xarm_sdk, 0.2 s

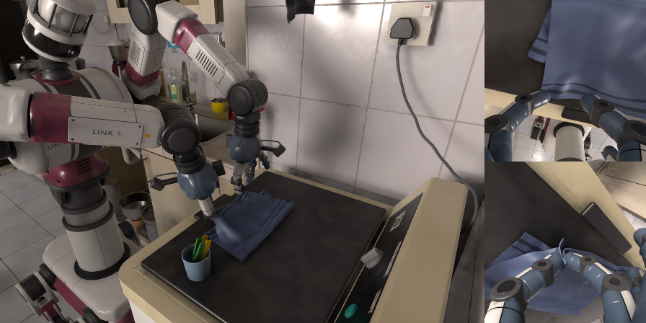R 575 54 44, -4 31 -95, -73 64 24, 0, tips 0 -11 145, 23 77 145, 0 6 147, -23 77 145. L 572 186 42, -6 -2 -100, 21 -98 0, 33, tips 0 26 145, 23 -102 129, 0 -24 147, -23 -103 129. Camera 988 -352 459, -55 70 -46, 80 60 -3
right.set_servo_cartesian([574.8, 54.2, 43.7, 165.9, 11.9, -133.9])
right.set_gripper_position(0)
right.move_thumb(0.0, -10.8, 145.5)
right.move_index(23.0, 77.1, 145.0)
right.move_middle(0.0, 5.8, 147.4)
right.move_ring(-23.0, 77.5, 145.3)
left.set_servo_cartesian([572.0, 186.1, 41.8, 179.8, 3.7, 12.2])
left.set_gripper_position(220)
left.move_thumb(0.0, 26.3, 144.9)
left.move_index(23.0, -102.2, 129.1)
left.move_middle(0.0, -24.0, 146.6)
left.move_ring(-23.0, -102.8, 129.0)

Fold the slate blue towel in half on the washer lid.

right.set_servo_cartesian([574.6, 54.2, 43.8, 166.0, 12.0, -133.9])
right.set_gripper_position(1)
right.move_thumb(0.0, 6.3, 137.4)
right.move_index(23.0, 77.3, 144.9)
right.move_middle(0.0, -20.1, 132.5)
right.move_ring(-23.0, 77.0, 144.7)
left.set_servo_cartesian([564.2, 186.0, 35.8, 180.1, 1.6, 14.0])
left.set_gripper_position(224)
left.move_thumb(0.0, 26.9, 145.0)
left.move_index(23.0, -102.3, 129.1)
left.move_middle(0.0, -24.3, 146.7)
left.move_ring(-23.0, -102.7, 128.6)
